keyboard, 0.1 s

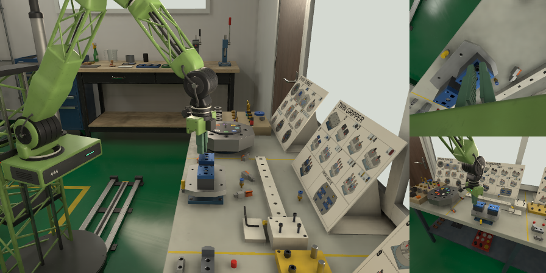R -8 426 969, 1 100 0, 53 -1 85, 9. Camera 535, 0 35 94, 100 0 0

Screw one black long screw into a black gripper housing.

> r1 x1
